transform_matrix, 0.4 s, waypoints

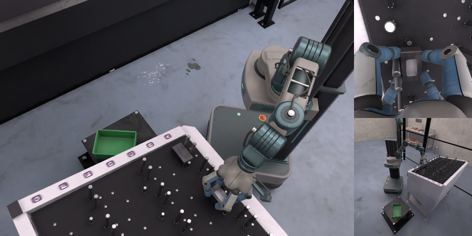R 258 648 973, 28 29 -92, 96 -4 28, 57, tips 0 -43 156, 33 0 156, 0 33 156, -43 0 157. Camera 381 966 1866, 4 -54 -84, -99 -16 5
matrix: -0.042 0.958 0.283 0.258 0.957 -0.043 0.287 0.648 0.287 0.283 -0.915 0.973; gripper: 0.057; thumb: 0.000 -0.043 0.156; index: 0.033 0.000 0.156; middle: 0.000 0.033 0.156; ring: -0.043 0.000 0.157

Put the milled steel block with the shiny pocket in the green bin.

matrix: -0.055 0.951 0.303 0.252 0.910 -0.078 0.408 0.628 0.412 0.299 -0.861 1.066; gripper: 0.043; thumb: 0.000 -0.029 0.153; index: 0.012 0.000 0.147; middle: 0.000 0.011 0.147; ring: -0.020 0.000 0.150
